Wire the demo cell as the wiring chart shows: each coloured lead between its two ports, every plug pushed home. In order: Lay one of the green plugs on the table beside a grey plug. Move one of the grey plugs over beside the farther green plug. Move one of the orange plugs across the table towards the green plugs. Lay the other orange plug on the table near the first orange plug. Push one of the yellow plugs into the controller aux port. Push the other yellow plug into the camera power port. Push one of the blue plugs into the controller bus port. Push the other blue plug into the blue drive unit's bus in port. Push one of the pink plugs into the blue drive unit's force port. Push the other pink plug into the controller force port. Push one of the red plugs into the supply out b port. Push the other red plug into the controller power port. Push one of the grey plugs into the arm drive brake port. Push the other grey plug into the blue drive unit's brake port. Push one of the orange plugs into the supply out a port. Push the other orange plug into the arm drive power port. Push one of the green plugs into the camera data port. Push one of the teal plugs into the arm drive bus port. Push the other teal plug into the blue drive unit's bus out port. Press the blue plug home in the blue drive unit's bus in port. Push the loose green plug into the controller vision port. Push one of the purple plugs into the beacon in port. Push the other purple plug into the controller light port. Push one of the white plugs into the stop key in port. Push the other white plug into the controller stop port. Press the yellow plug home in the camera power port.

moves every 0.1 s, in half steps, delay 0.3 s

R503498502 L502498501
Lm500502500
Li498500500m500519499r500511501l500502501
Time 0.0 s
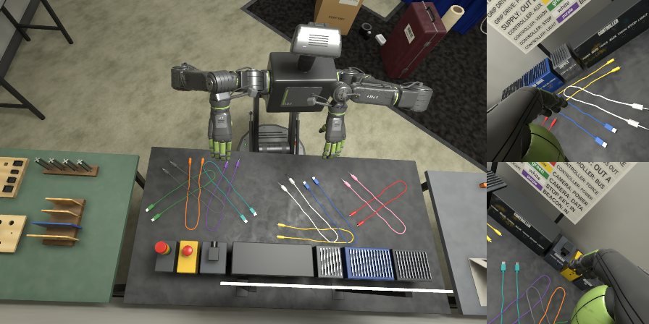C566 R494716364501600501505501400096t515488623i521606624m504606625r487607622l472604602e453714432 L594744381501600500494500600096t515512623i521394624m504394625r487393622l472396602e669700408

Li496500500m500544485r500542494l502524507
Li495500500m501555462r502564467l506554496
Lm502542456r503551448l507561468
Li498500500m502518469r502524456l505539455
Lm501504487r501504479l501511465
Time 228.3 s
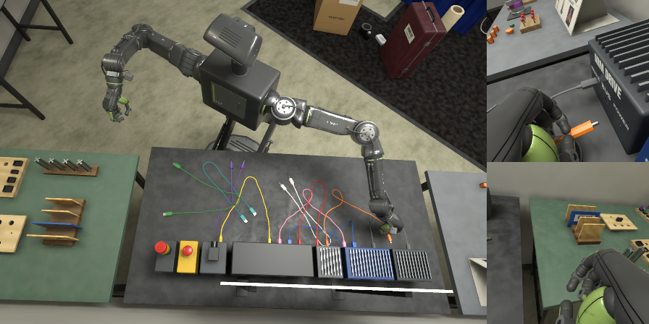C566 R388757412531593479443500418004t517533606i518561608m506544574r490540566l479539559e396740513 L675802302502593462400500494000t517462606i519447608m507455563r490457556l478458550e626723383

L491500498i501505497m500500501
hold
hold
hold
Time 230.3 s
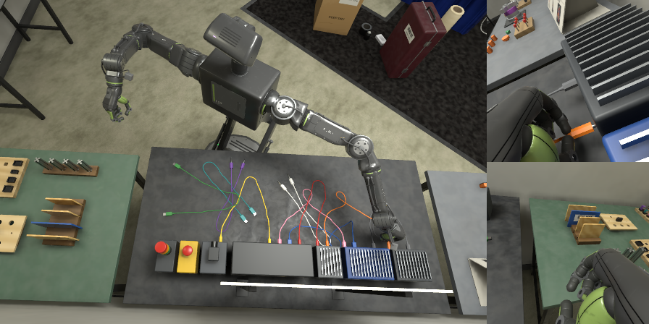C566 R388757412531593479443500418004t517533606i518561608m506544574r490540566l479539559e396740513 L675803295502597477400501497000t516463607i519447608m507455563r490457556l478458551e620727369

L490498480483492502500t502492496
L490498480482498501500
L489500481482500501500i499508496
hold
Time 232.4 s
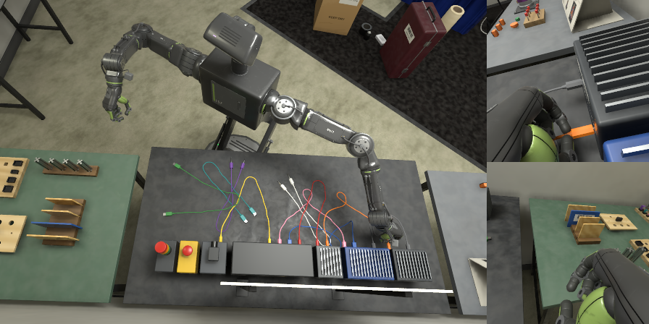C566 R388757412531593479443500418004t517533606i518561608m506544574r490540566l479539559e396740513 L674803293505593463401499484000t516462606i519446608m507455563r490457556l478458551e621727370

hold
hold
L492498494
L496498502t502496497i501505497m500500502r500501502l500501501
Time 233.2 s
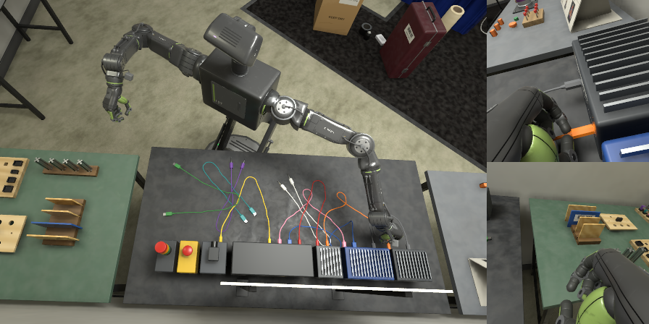C566 R388757412531593479443500418004t517533606i518561608m506544574r490540566l479539559e396740513 L673803293504593463401499485000t516462606i519446608m507455563r490457556l478459551e621726371

L475450532500508500500m500500502
L453444537500516500500t500500499m500500502r500500502l500500502
L422450535500526500500m500500502r500500501
L395466530500534500500i500501500m500500502l500500502
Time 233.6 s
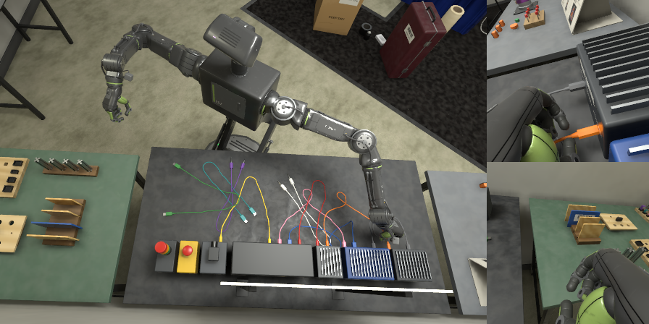C566 R388757412531593479443500418004t517533606i518561608m506544574r490540566l479539559e396740513 L673800295504593463401498486004t517467607i518439608m506457571r490460565l479461556e624725376

L377482521500538500500
L371494513500538500500
L367500508500538500500e503496525
L367504508502538501500e502502514
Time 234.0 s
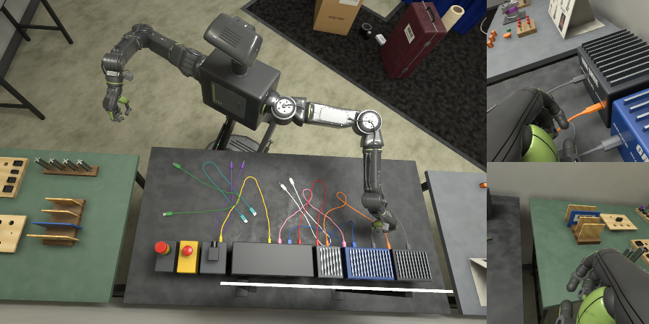C566 R388757412531593479443500418004t517533606i518561608m506544574r490540566l479539559e396740513 L657790303498593462400499503005t517467606i518438608m506457573r490460566l478461558e628719393

L367506508502540501500e501498506
L367504508502540501500e499502494
L366504510500538500500
L367504508500538500500
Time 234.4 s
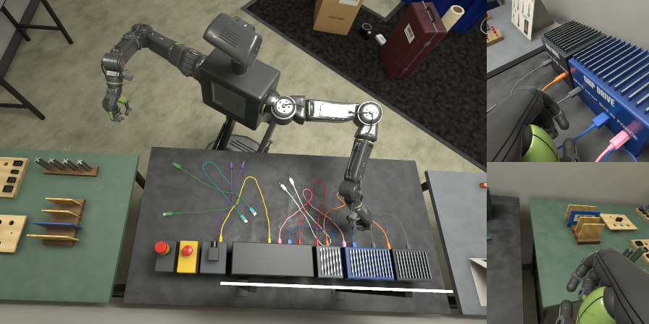C566 R388757412531593479443500418004t517533606i518561608m506544574r490540566l479539559e396740513 L629789306488593464405499531004t517467606i518439608m506457574r490460566l478461559e629717399

L367506508502538501500
L368504506502538501500
L370504508500538500500
L367504508500538500500
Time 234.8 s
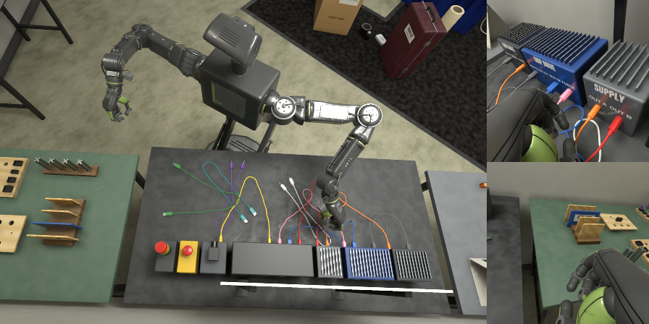C566 R388757412531593479443500418004t517533606i518561608m506544574r490540566l479539559e396740513 L600790308478593469418500557004t517467606i518439608m506457574r490460566l478461559e629718396

L367504508500538500500
L367502508499538502500
L369504509499538502500
L370504508500538500500
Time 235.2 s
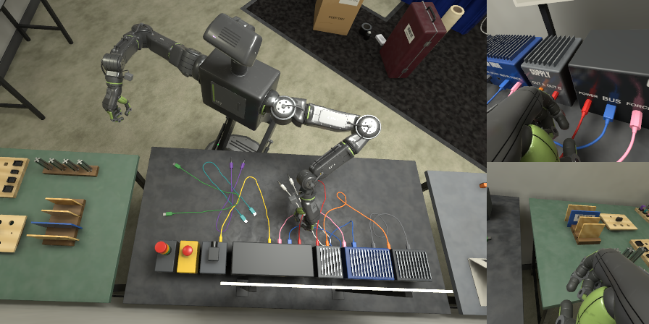C566 R388757412531593479443500418004t517533606i518561608m506544574r490540566l479539559e396740513 L571791310471593477437500578004t517467606i518439608m506457574r490460566l478461559e626721384

L367502508500540500500
L367502508500538500500
L371502509500536500500e431530419
L371502509500538500500e425524424
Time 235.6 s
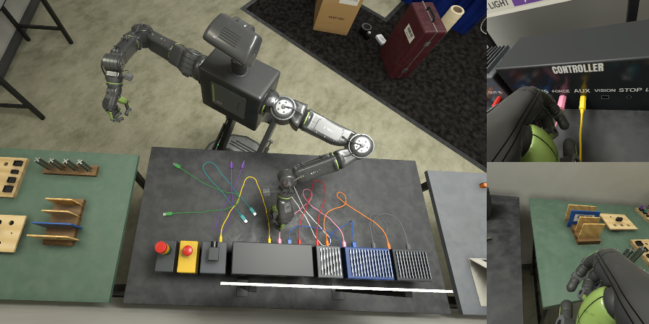C566 R388757412531593479443500418004t517533606i518561608m506544574r490540566l479539559e396740513 L543792312465593486462500592004t517467606i518439608m506457574r490460566l478461559e619727366

L377502508499536502500e420522433
L387502508499532502500e423518443
L405500508500528500500
L431500504500520500500
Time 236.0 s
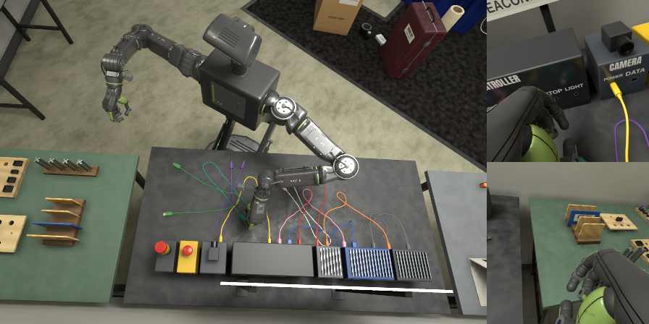C566 R387757412531593479443500418004t517533606i518561608m506544574r490540566l479539559e396740513 L514793314463593496489500599004t517467606i518439608m506457574r490460566l478461559e604734349

L465498503500510503500
L490498503500504503500
hold
hold
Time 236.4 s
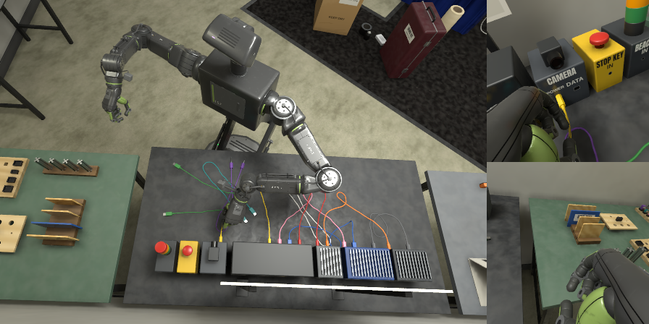C566 R387757412531593479443500418004t517533606i518561608m506544574r490540566l479539559e396740513 L493794316463593504510500600004t517467606i518439608m506457574r490460566l478461559e589737338

hold
hold
L504498501
L507498501
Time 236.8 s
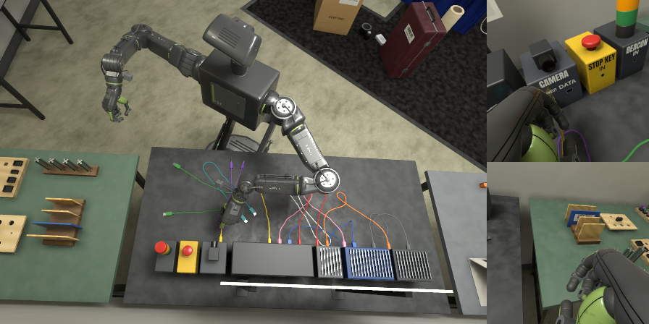C566 R387757412531593479443500418004t517533606i518561608m506544574r490540566l479539559e396740513 L492794316462593505512500599004t517467606i518439608m506457574r490460566l478461559e588737338

hold
hold
hold
B500498501
B500491503
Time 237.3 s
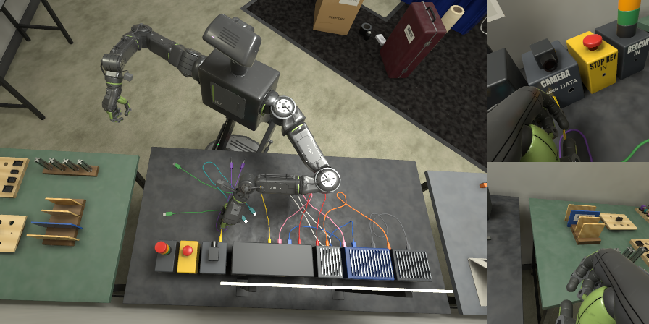C566 R387757412531593479443500418004t517533606i518561608m506544574r490540566l479539559e396740513 L492794316462593505512500599004t517467606i518439608m506457574r490460566l478461559e589737338

B501483507
B501474510
B502466513
B502458515
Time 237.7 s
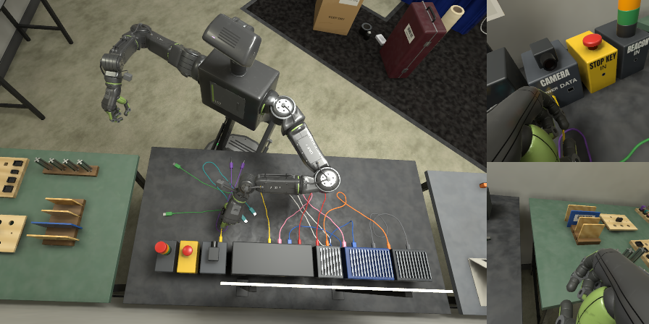C566 R386757412530593479443500418004t517533606i518561608m506544574r490540566l479539559e394740513 L492794317462592505511500599004t517467606i518439608m506457574r490460566l478461559e588737339

L498498503 B503453518
B503448520
B503443522
B503440523
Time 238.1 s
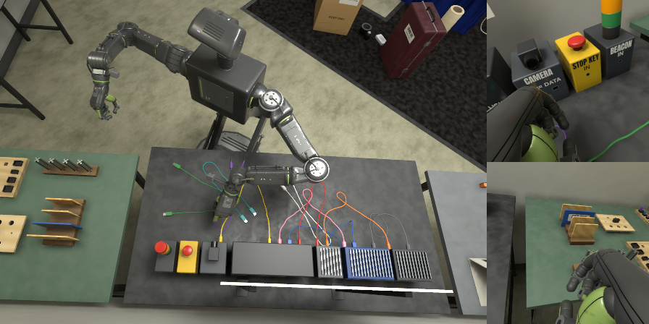C566 R373757415532593480447500415004t517533606i518561608m506544574r490540566l479539559e379741516 L483794324462592503507500600004t517467606i518439608m506457574r490460566l478461559e579737349

B504439524
B504437524
B504438524
B504440523
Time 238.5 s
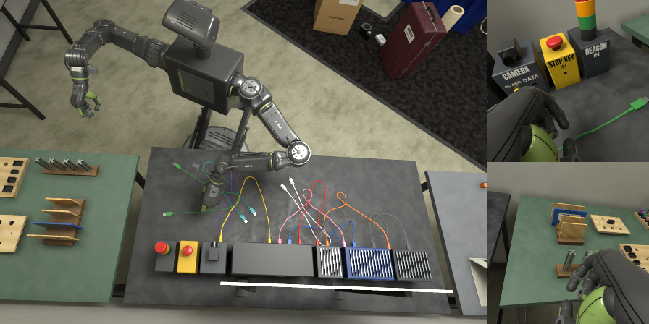C566 R353757417533593483453500412004t517533606i518561608m506544574r490540566l479539559e353740518 L469794334462593500500500600004t517467606i518439608m506457574r490460566l478461559e564737365

B504444522
B503448520
L506500499500500500500 B502453518
B502459515
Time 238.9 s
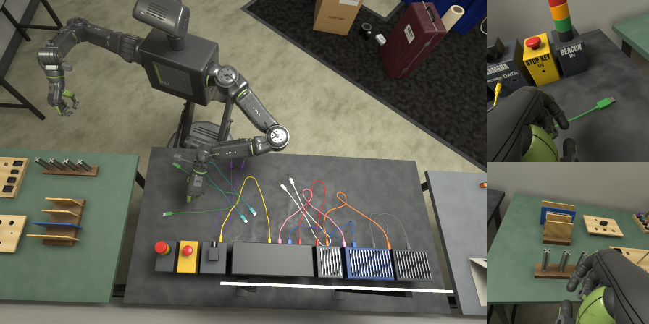C566 R331757418534593485459500409004t517533606i518561608m506544574r490540566l479539559e324740519 L452794343462593497493500600004t517467606i518439608m506457574r490460566l478461559e546737381

L504498501 B502466513
B501474510
B501483507
B501492503
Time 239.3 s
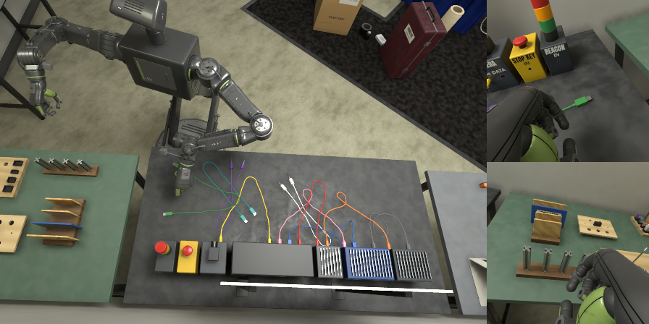C566 R315757418535593487464500407004t517533606i518561608m506544574r490540566l479539559e302740518 L440794350463593495488500599004t517467606i518439608m506457574r490460566l478461559e531737393

hold
hold
hold
hold
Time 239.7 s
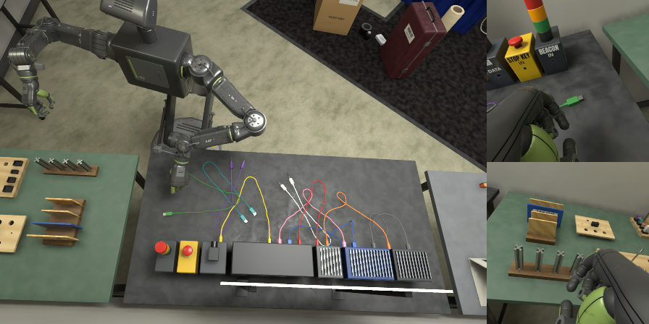C566 R310757417535593487465500406004t517533606i518561608m506544574r490540566l479539559e293740517 L436794351463593495486500599004t517467606i518439608m506457574r490460566l478461559e525737397

hold
hold
hold
hold
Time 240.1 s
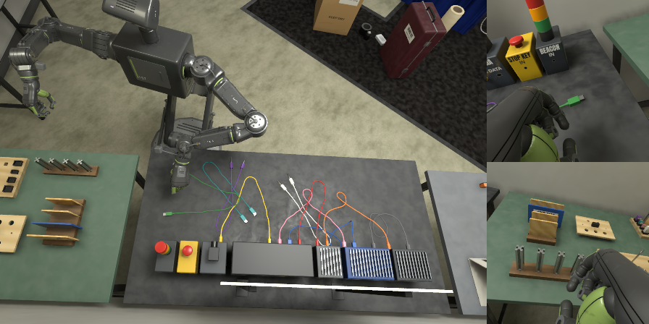C566 R311757417535593487465500406004t517533606i518561608m506544574r490540566l479539559e293740517 L437794351463593495486500599004t517467606i518439608m506457574r490460566l478461559e524737397

L509502466
L516508431
L521522402
L524538392
